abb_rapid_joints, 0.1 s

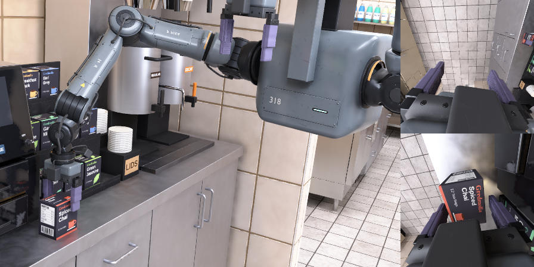R joints -66 130 13 87 -32 18 113, 455 -513 89, 0 1 -100, 22 -98 0, 88. L joints 167 3 -130 97 -42 73 -172, 392 11 589, 0 0 -100, 0 -100 0, 94. Torso joints 600. Base. Camera 1298 611 690, -77 -59 -26, -63 77 9
T_ROB_R: MoveAbsJ [-66.2,130.2,13.0,86.8,-31.8,18.0,113.3], vmax, fine, tool0;
T_ROB_R: g_MoveTo 88.0;
T_ROB_L: MoveAbsJ [167.0,2.6,-130.4,96.6,-42.0,72.6,-172.1], vmax, fine, tool0;
T_ROB_L: g_MoveTo 94.0;
Set_torso [600.4];
Set_base [0.0,0.0,0.0];

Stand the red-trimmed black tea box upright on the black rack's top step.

T_ROB_R: g_MoveTo 85.0;
Set_base [0.1,0.1,0.0];
